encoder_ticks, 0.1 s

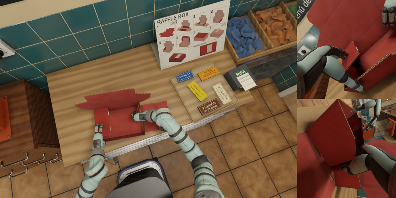R joints 18 22 -13 105 74 -77 -48, 481 -129 38, 51 7 -86, 10 98 14, 0, tips 14 34 104, 17 45 105, 3 41 104. L joints 12 15 -37 125 6 -86 63, 431 72 80, 41 -6 -91, -90 11 -41, 81, tips 15 12 103, 23 -83 106, 5 -86 106. Torso joints 308. Base. Camera 256 -111 1010, 28 -10 -95, -33 -94 1
2248,2295,1900,3244,2887,1175,1507,0,14,34,104,17,45,105,3,41,104,2187,2221,1628,3472,2116,1072,2768,81,15,12,103,23,-83,106,5,-86,106,308,0,0,2048

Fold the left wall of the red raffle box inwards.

2251,2293,1897,3231,2890,1179,1496,0,10,64,87,15,21,90,5,29,96,2181,2244,1614,3471,2079,1122,2771,70,17,3,105,25,-73,107,4,-88,106,308,0,0,2048
